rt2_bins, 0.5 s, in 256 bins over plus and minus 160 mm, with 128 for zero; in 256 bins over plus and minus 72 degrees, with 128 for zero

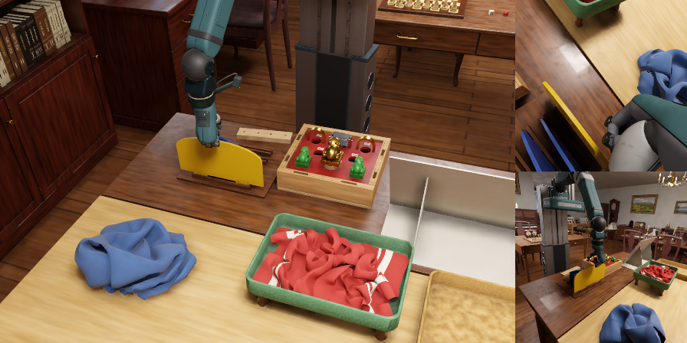R 600 -59 160, -58 -17 -80, 77 23 -60, 12, tips 15 9 124, 20 36 70, 5 37 70. Base. Camera 1563 618 972, -68 -39 -62, -47 88 -5

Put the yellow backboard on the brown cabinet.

0 125 127 102 128 128 128 224 128 128 128 128 128 128 128 128 128 128 128 128
